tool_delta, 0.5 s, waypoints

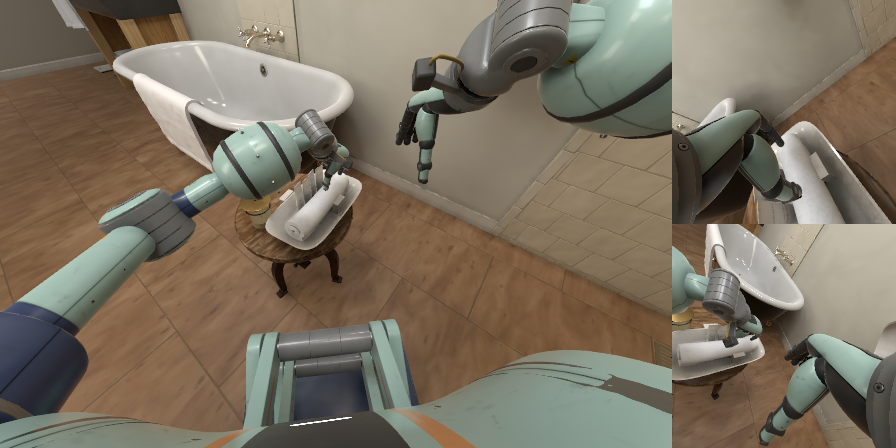R 137 231 353, 0 100 0, -10 0 99, 96, tips 15 -12 123, 21 106 124, 4 106 125, -13 107 122. L -6 412 517, -16 98 9, -50 0 -87, 42, tips 15 -8 124, 15 -86 125, 6 -43 74, -10 -40 66. Camera 1002, 0 77 64, 100 0 0

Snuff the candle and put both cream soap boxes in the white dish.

R500500500 L391538496500515496504t500502500i500498500m500500499r500500500
